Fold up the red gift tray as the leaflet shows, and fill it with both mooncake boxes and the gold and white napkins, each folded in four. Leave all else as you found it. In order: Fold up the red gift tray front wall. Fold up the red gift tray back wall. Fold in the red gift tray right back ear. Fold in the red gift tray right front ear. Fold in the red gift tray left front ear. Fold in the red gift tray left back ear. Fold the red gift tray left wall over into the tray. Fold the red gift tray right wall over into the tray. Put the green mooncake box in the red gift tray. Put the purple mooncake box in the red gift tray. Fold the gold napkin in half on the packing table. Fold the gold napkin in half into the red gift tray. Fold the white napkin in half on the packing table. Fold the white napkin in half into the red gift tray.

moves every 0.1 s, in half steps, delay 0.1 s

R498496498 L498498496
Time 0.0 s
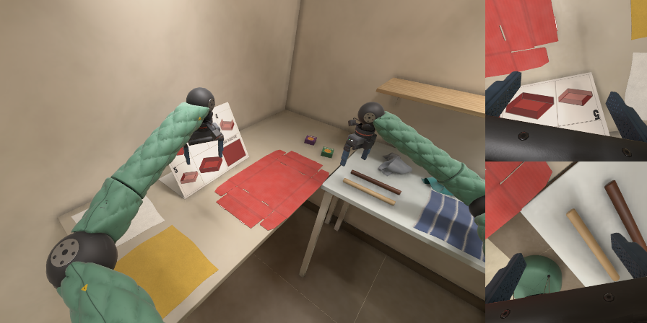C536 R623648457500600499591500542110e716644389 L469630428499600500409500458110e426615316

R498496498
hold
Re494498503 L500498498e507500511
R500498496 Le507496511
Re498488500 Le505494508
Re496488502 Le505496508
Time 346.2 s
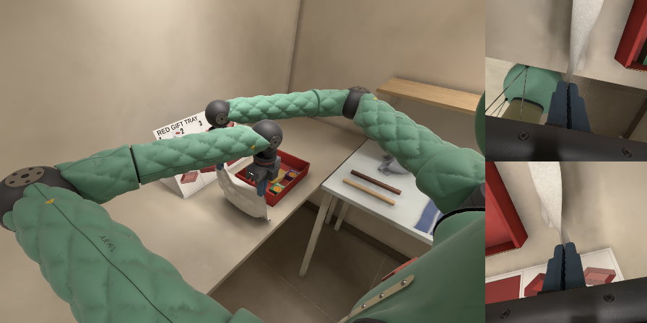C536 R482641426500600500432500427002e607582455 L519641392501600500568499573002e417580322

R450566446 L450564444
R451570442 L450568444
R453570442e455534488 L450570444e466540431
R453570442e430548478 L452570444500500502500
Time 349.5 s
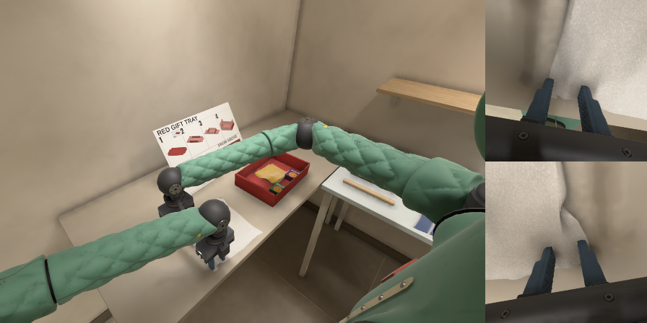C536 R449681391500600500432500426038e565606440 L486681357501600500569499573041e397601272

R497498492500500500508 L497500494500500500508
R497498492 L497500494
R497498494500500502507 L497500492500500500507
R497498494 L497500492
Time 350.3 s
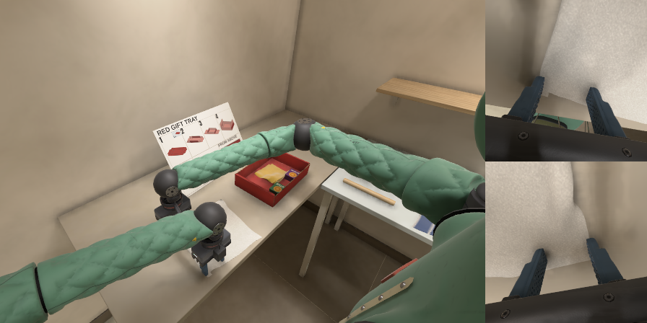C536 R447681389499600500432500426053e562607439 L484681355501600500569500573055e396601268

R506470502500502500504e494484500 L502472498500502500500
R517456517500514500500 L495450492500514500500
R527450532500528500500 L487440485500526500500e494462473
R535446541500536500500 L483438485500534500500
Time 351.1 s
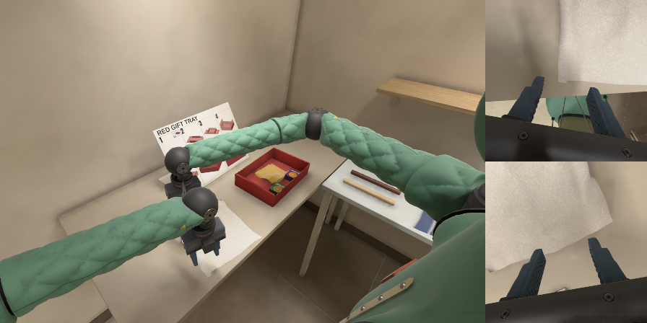C536 R456666399499600501413500451056e573599445 L479664352501600500588499547056e395591260

R542468532500536500500 L485476507498536500500
R544472530500534500500e539492515 L487478509500536502500e498486502
R546474528500536500500e541490515 L487480511500536502500e498486504
R544476528500534500500e537494513 L489482513500534500500e498490504
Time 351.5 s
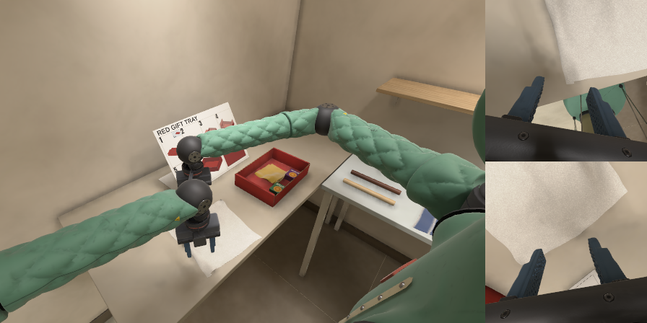C536 R464660406499600501403499475056e582596449 L475660353501600499597500524056e395587259

R544478528500536500500e537498511 L487482515500536500500e500494500
R542478526498536500500e535498511 L487482515500536500500e498494504
R544478526498536498500 L485482515500536500500e500492504
R546478522500536498500 L485482513500536500500
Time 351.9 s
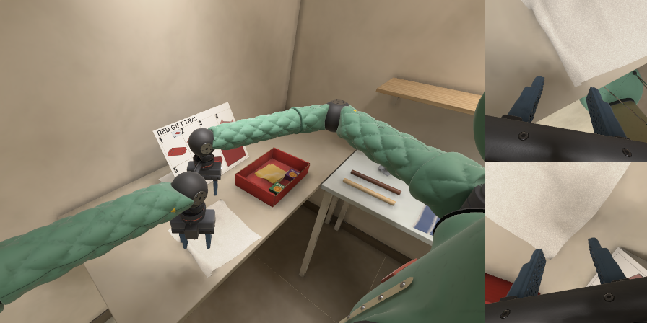C536 R473656411499600500400499501056e592594452 L472657356501600499600499498056e395585259

R547480516500536500500 L485482513500534500500
R549484510500536500500 L487482513500534500500
R548484506500534500500 L487482513502536500500
R548484498500534500500 L487482513502536502500
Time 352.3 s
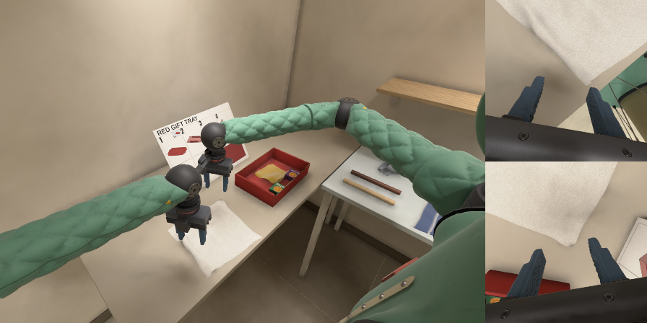C536 R482653415500600501403500526056e601592454 L468653359501600499596499473056e395583259

R549484492500536500500 L487484513500536502500
R549486490500536500500 L489484513500536500500
R549488488500536500500 L487484515500536500500
R549488486500534500500 L487482513500534500500e503492512
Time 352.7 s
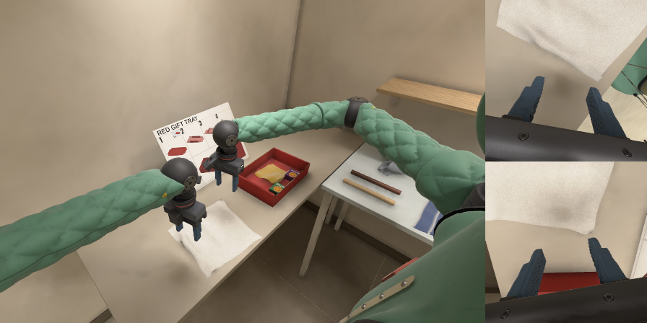C536 R492650413500600501413499550056e610591455 L465651362500600499586499449056e395582259

R547488486500532500500e528500502 L489482513500532500500
R533492491500522498500e514498501 L493486507500522500500
Re500500500
hold
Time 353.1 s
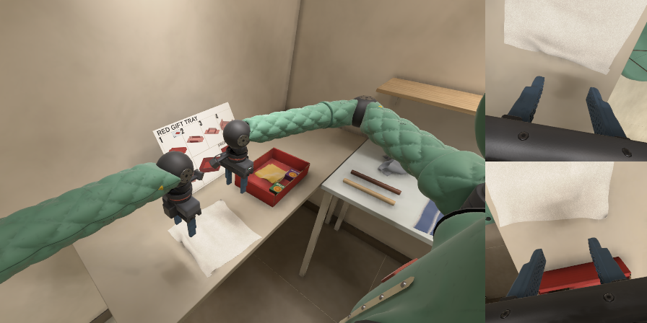C536 R499648411500600501424499565056e616590456 L463648364500600499575499434056e395580259

hold
hold
hold
R504496500 L506496500
R506496502
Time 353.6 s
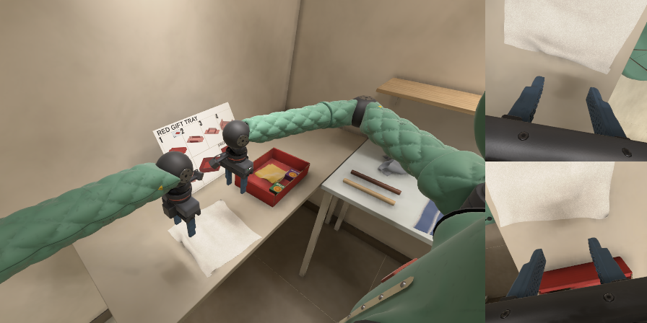C536 R499649411501600501424500565056e616590456 L463648364500600499575499434056e395580259

L506498500
L504498500
hold
hold
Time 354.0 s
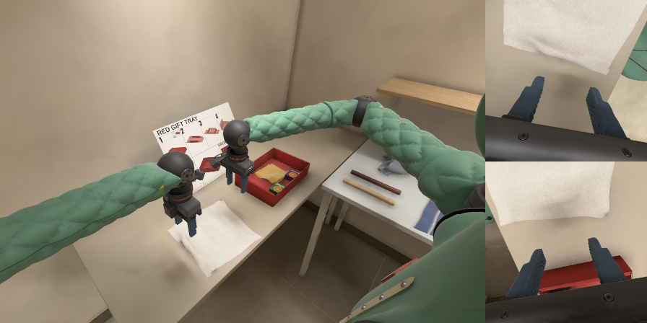C536 R500649411501600501424500565056e617590456 L463648364500600499575499434056e395580260

R499540482500508502500 L503538514500508500500
R497582466500516502500e478548496 L506580531500516500500
R496608455498518500500e470564494 L505608541500518502500
R493600459500518500500e467560491 L503602540500518502500
R496592472500512500500e477556492 L504592524502512500500
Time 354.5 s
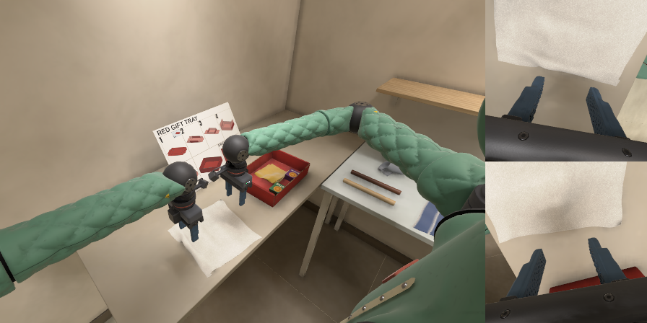C536 R499662406500600501430500571056e614598456 L463662369500600499569499428056e396586266

R501572488e489546493 L505572506
R504554496e496534496 L504556498
R502536498 L502538498
R502520500 L502518500
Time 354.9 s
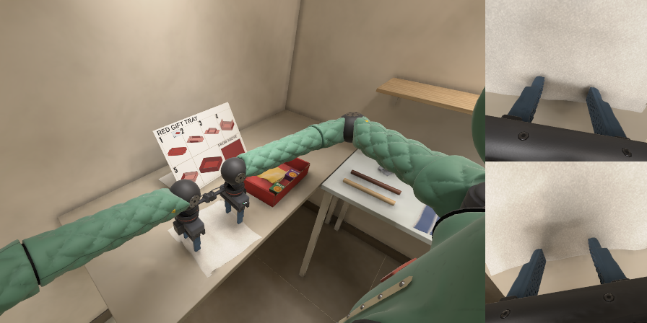C536 R498679402501600500434500575056e611606454 L464678372500600499565499424056e396594271

R502506500
R502498500500500500497
R502498500500500500490 L502500500500500500490
R502498500500500502490 L502500500500500500490
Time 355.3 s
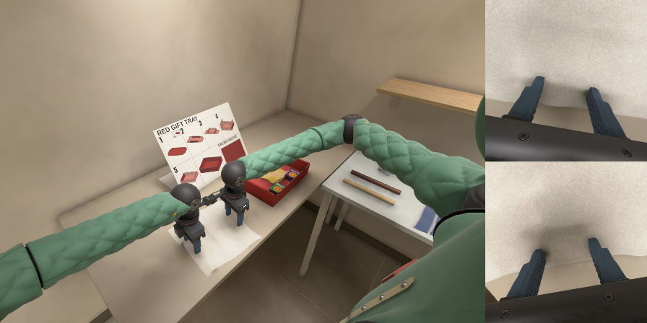C536 R498681402501600500434500575057e611608454 L464681372500600499565499424056e396595271

L502500500500500500490
hold
hold
R502498498500500500493 L504500498500500502493
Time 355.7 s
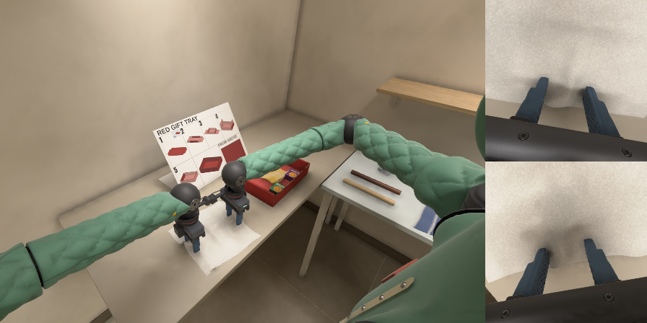C536 R498681402500600500434500575047e611608454 L463681373500600499565499424046e396595271

hold
hold
R502498500
R502498500500500500490 L502500498502500500492
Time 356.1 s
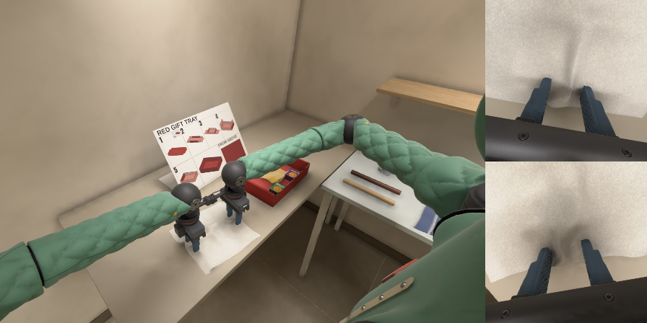C536 R498681402500600500434500575040e611608454 L464681373500600499565499424039e397595271

R502498500500500500490
R502498498500500500503 L502500498500500500500
hold
hold
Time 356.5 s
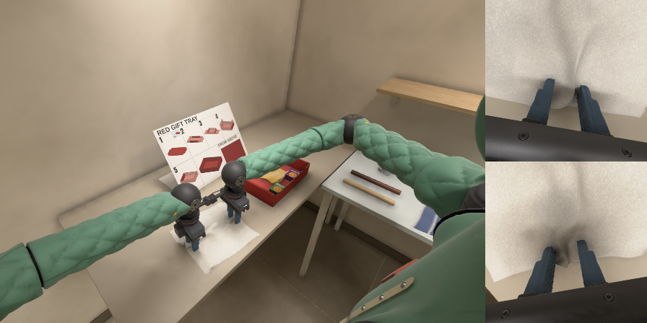C536 R498681402501600500434500575033e611608454 L464681373500600499565500424031e396595271

R502498500500500500490 L502500500500500500492
R502498500500500500490
R502498500500500500490
hold
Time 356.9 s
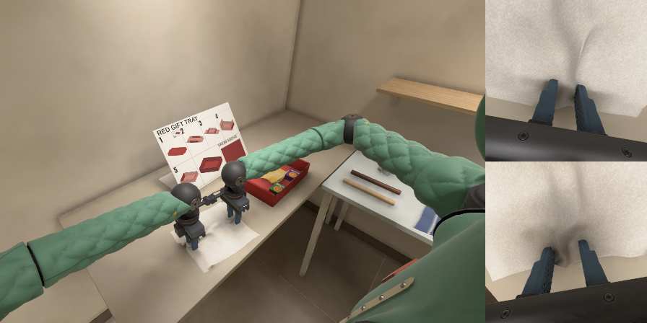C536 R498681402501600500434500575031e611608454 L464681373500600499565499424023e397595271

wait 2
R502498498502500500492 L502500498502500500492
hold
L502500498500500500491
hold
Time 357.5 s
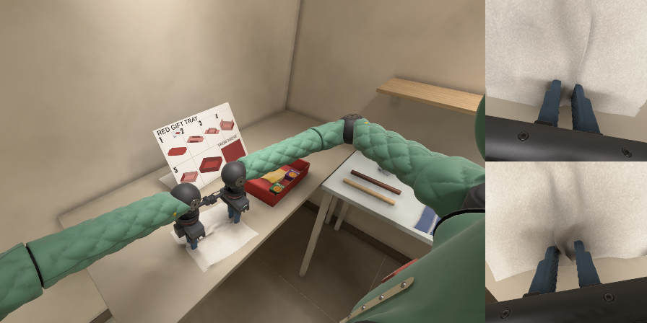C536 R498681402501600501434500575021e611608454 L464681373500600499565499424015e396595271

hold
R502498500500500502494 L504500498500500500494
hold
hold
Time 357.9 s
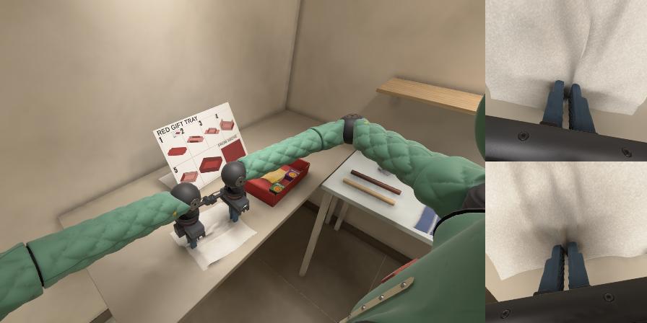C536 R498681402500600501434500575007e611608454 L464681373500600499565499424008e396595271

L502502498
R502498500500500500495
hold
hold
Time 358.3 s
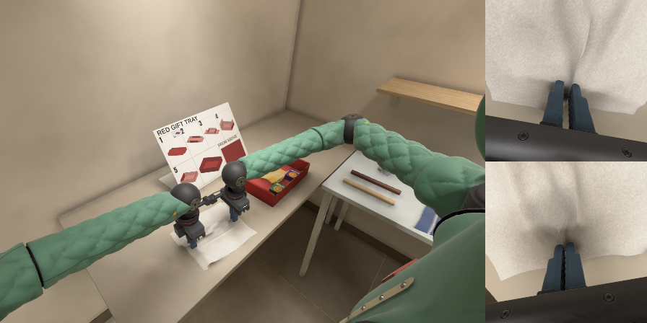C536 R498681402500600501434499575002e611608454 L464681373500600499565499424008e396595271

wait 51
R500500498
hold
hold
hold
R502496500 L502496498
R502492500500500500516 L502492498500500500511
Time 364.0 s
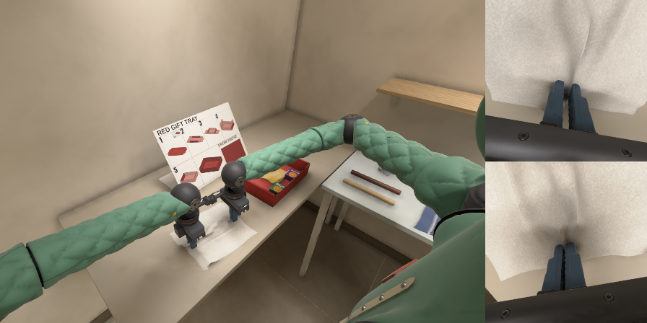C536 R498681402500600501434500575002e611608454 L464681373500600499565499424008e396595271

R498490504 L506492495
R493494507 L509494493
R495500508 L509500493
R500506502500500500494 L504504498500500502492
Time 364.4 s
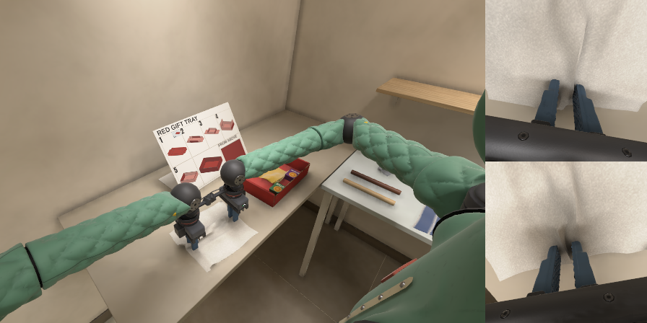C536 R497680403500600501434500575018e611607454 L464680372500600499565499424019e396595270

R504506498 L502504502
R506502497500500500491 L500500504500500500490
R506500495 L498500504
R506500495500500500495 L496500506500500500495
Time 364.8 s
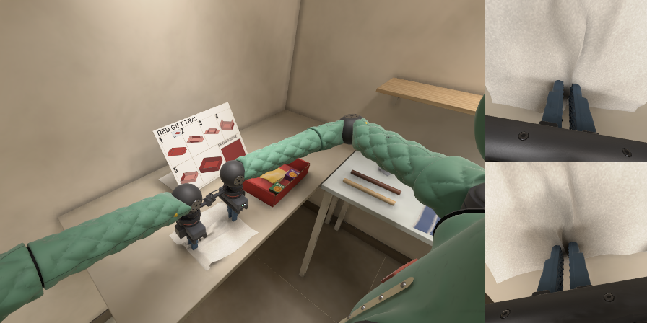C536 R497681403501600501434500575008e611608454 L464681372500600499565499424009e396595271

R506500495 L496500506500500500495
hold
R504500496
L502500500
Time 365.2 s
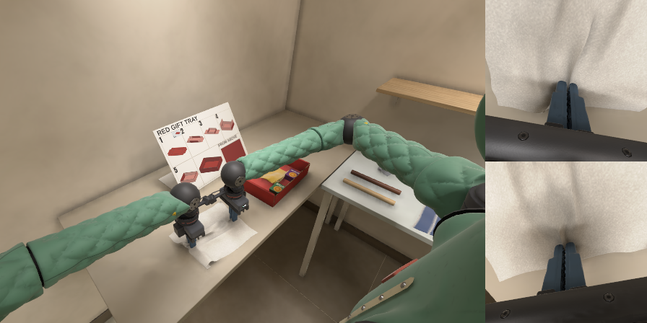C536 R498681403501600501434500575002e611608454 L463681373500600499565499424002e396596271

hold
hold
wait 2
R502490500 L502490498e501492508
R502478500500498500500 L502478498500498500500e500488504
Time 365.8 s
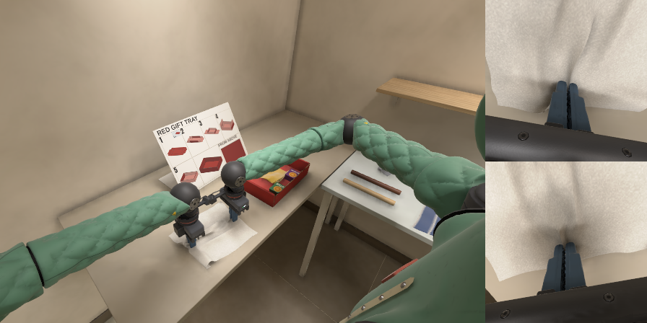C536 R498681403501600501434500575002e611608454 L463681373500600499565499424002e396596271

R500456504500496500500 L504456500500496500500
R500440504500496500500 L504438502500496502500
R497428508500496500500 L502426504502496502500
R497430508 L502432502
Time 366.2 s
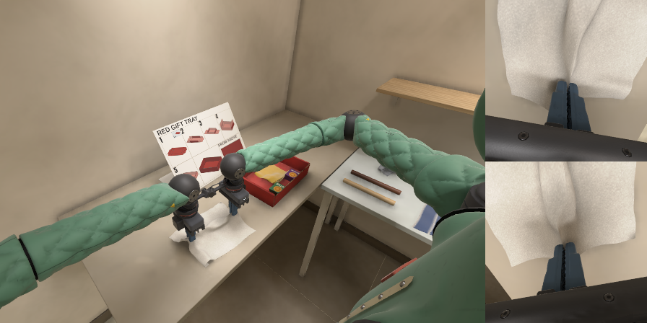C536 R497672403501600501432500573002e611604455 L463671373500600499567499426002e396591271

R495432514500498500500e498466504 L500430506500496500500
R493434515500496500500e496468502 L499432512e505470510
R488438525500496500500e494474502 L494438522500496500500e504470520
R485446535500496500500e496474502 L489444531
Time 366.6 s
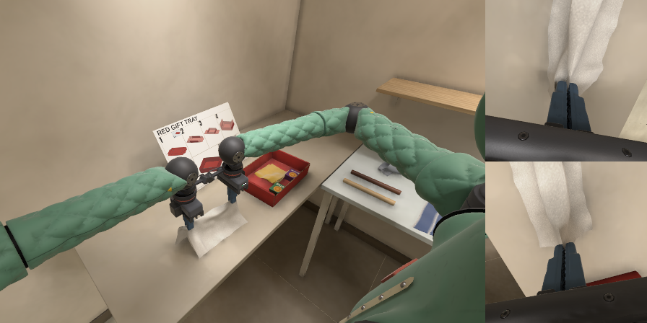C536 R496659406501600501430500572002e611597455 L463658375500600499569500427002e396585270

R480456547 L482454543500496500500
R473468554500498500500 L480468549
R471476558500496500500 L475478556500496500500
R473484560 L475486556
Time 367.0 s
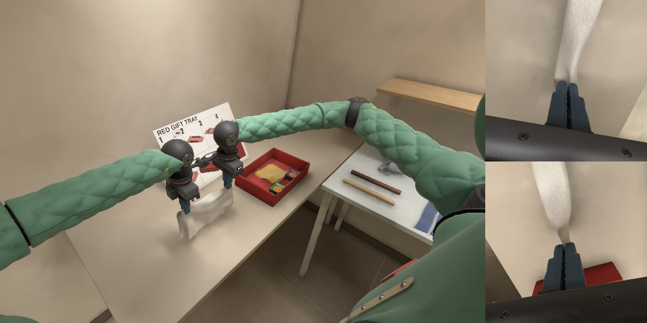C536 R491651416501600500429500570002e610592455 L459650384500600499570499429002e397581275

R476488552500496500500 L478490548500496500500
R480492543 L483492537
R483492533502496502500 L488492529500496502500
R488494523 L494494520
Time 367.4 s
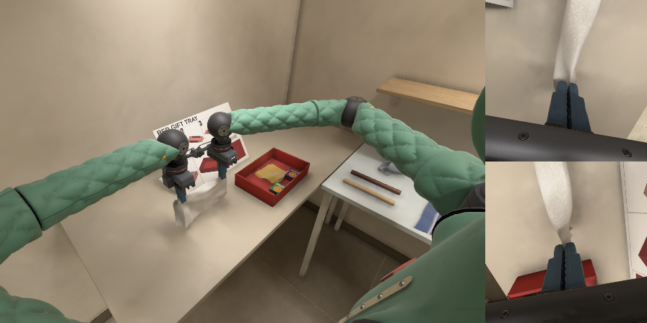C536 R485649427501600500427501569002e608591455 L454649394500600499572499431002e399581281

R495494512 L497494510
R500496504500500500500
hold
hold
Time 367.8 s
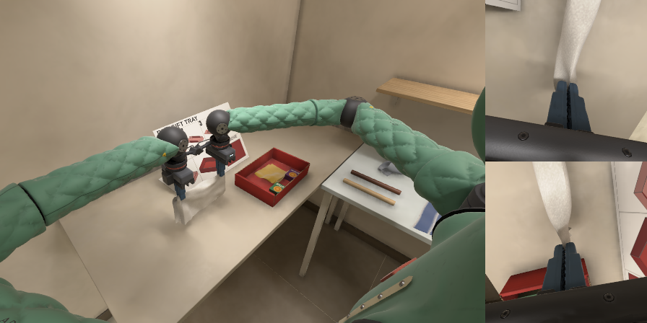C536 R484649429500600501426500568002e608591455 L453648396500600499573499431002e399580283

L502498500
Le503502512
hold
hold
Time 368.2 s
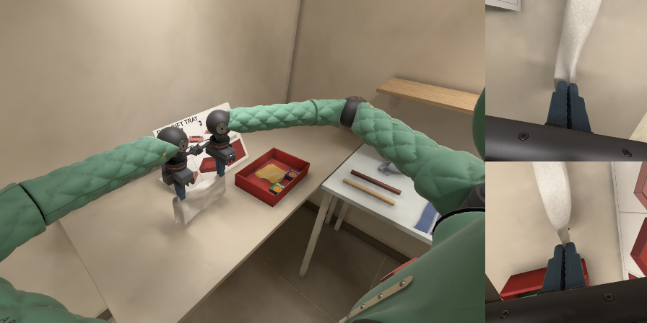C536 R484649429500600501426500568002e608591455 L453648396500600499573499431002e399580283

hold
hold
hold
hold
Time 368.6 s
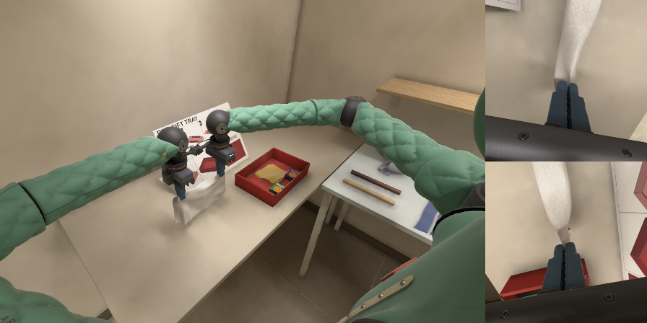C536 R484649429500600501426500568002e608591455 L453648396500600499573499431002e399580283

hold
hold
hold
hold
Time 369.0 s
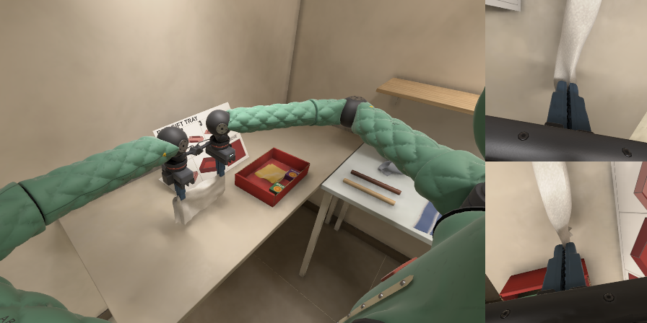C536 R484649429500600501426500568002e608591455 L453648396500600499573499431002e399580283

R500508502511500511500 L500508500511500511500
R498518504520500524500 L498516502522500522500
R502520500526500528500e528516502 L502518498526500528500
R506514495526500528500e532510505 L508514495526498530500
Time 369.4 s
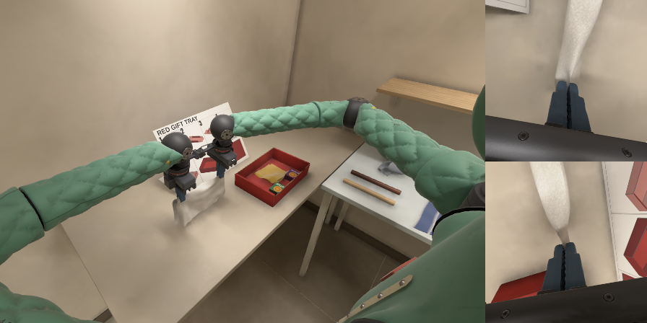C536 R483652430490599510427486567002e610592455 L453651396490599508572513432002e399580282

R515514485526500528500 L517516487526500528500e500504500
R526518478524500526500 L524520478524500526500e500512500
R530514472522498526500 L530512472522500524500
R537522469520498524500 L537524465520500522500
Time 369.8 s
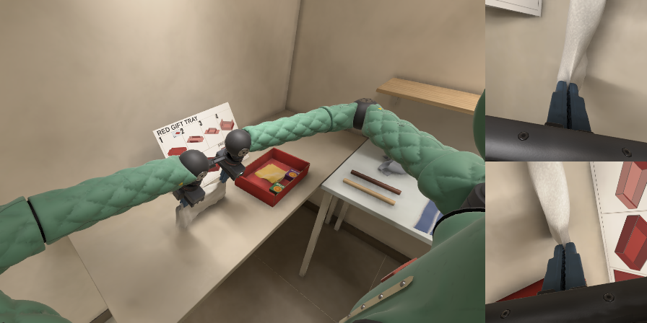C536 R487655427472592527432461562002e619593456 L456654393471592525567539437002e398579280

R539526467518500520500 L539526465518500520500
R539534463517500517500 L539532463516500519500
R539538463515500517500 L539538463515500517500
R541542463515500515500 L541540463515500515500
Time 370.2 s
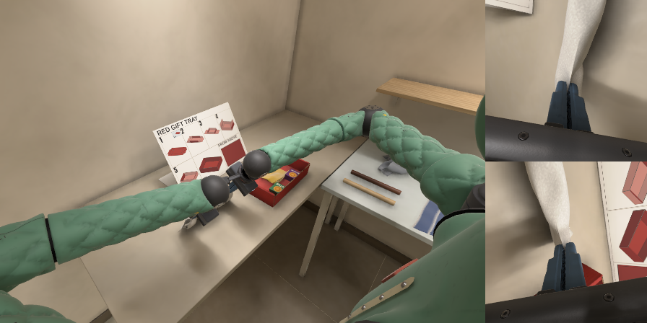C536 R494661420460583538439444556002e627599456 L463661386459583537561555443002e398584281

R543542461511500511500 L541542461511500511500
R541540461507500509500 L541540461507500509500e506536523
R541538463504500504500 L539536463e508530523
R541538463 L541536463e508530523
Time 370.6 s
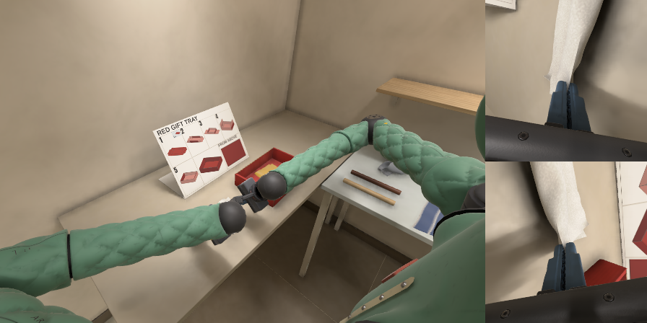C536 R502670413453577544443436552002e633608455 L472670378453577543556563447002e399592284

R539532465 L539532463e508532519
R537528465 L537530465e507530517
R533518469 L533518471
R526512476 L526512476
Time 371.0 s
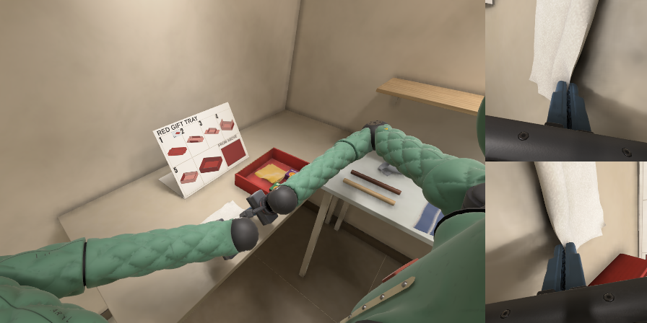C536 R510677406453577544443436552002e636614454 L479676371453577543556564447002e401598288

R515504485 L513504485
L505500492
hold
R500498498
hold
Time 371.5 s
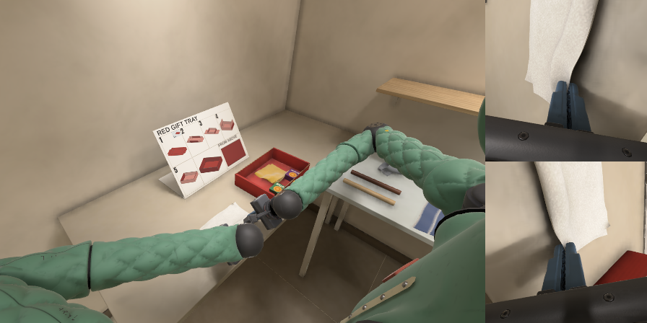C536 R513678403453577544443436552002e638615453 L482678369453577542556563447002e401600289

hold
R500496496
L500498496
hold
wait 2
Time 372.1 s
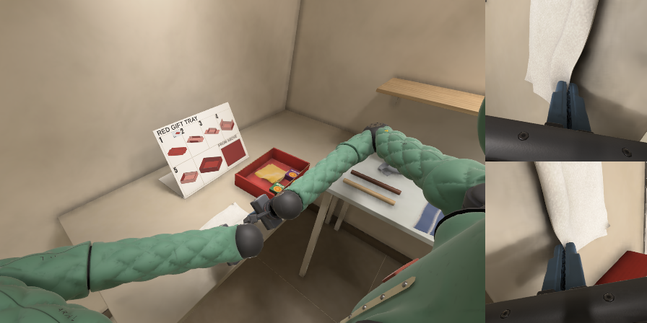C536 R513678403453577544443436552002e637615453 L482678369453577542556563447002e401600289

hold
R502494496496500496514 L502494498496500496514
R504490494491500489530 L502490496491500489530
R507486493483500483500e488472505 L505486492483500483500
R509484489478500476521e483466507 L509484491478500476527
R511472487476500472500e481458508 L511474491476500474500
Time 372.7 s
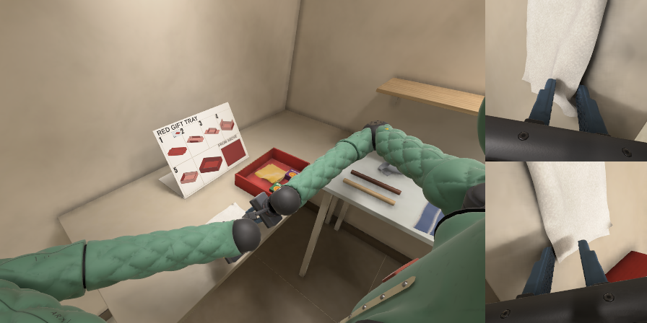C536 R514677402459582539439443556032e636613454 L482676368458583537560556443032e400599287

R511460487476502474506e481460506 L505460492476498472506
R511438491479514486500e492460505 L489438507478490470500
R509428493486526501500 L476428522484484473500
R506448495492522503500 L480448520491488483500
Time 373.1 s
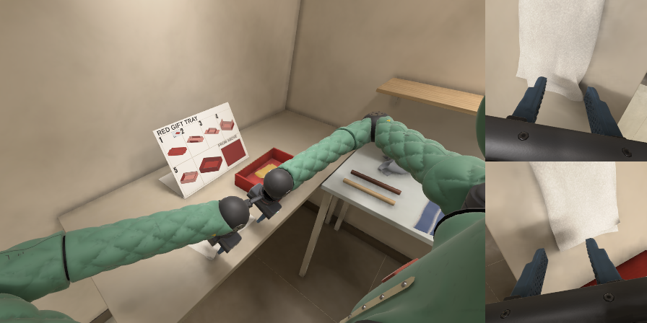C536 R516669400473593526434463566051e634604455 L482669368475594522570533437050e399592281

R502478496 L493476509
R500496500
hold
hold
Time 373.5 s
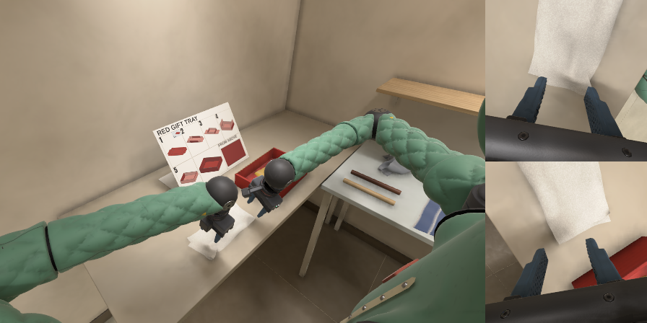C536 R516663400475594525441465573051e634602456 L480662371481597517576525440050e398589279

hold
L483504493498502500486
L463512487498504500472
L451516484498504500500e490500453
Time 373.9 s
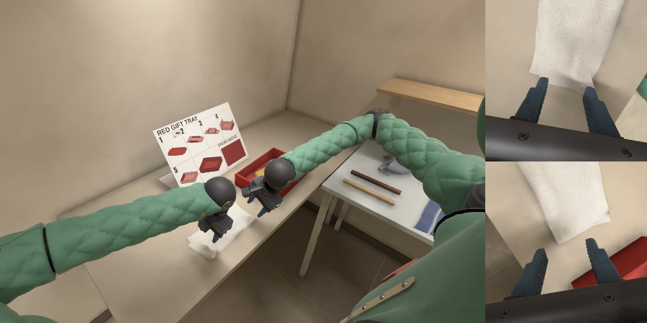C536 R516663400474594525441465573051e634602456 L477663370481597516575525439035e398589278

L455516484498506500484e493500459
L459522489
L466530495498502500494
L472538498500502500500
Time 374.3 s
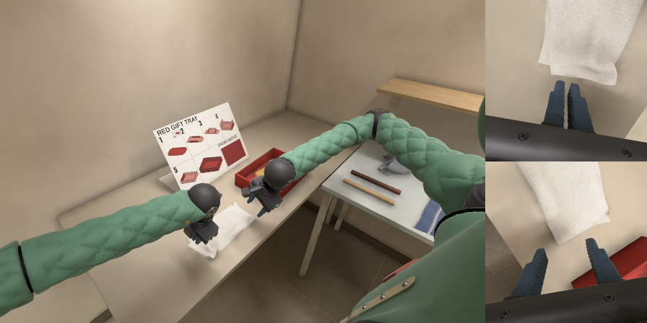C536 R516663400475594525441465573051e634602456 L468668368482597516573524436000e396589268

L478536500
L486524499
hold
hold
